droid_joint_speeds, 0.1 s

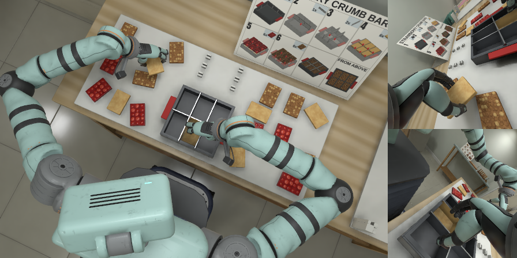R joints 71 54 -60 127 107 -70 10, 346 -29 87, 0 0 -100, -7 100 0, 57, tips 12 5 105, 18 74 105, 3 74 105. L joints 52 68 -38 111 101 -73 18, 499 209 85, 1 0 -100, -64 77 0, 45, tips 13 -11 104, 17 -68 105, 3 -69 105. Torso joints 243. Base. Camera 181 -77 1112, 16 7 -98, 41 -91 0

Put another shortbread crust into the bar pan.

[-0.36, 0.62, 0.27, 0.06, 0.79, -0.14, -1.18, 0.29, 0.000, 0.000, 0.000, 0.000, 0.000, 0.000, 0.000, 0.000, 0.000, 0.09, -0.18, -0.16, 0.61, 0.17, -0.12, -0.13, 0.62, 0.000, 0.000, 0.000, 0.000, 0.000, 0.000, 0.000, 0.000, 0.000, 0.000, 0.000, 0.000, 0.00]
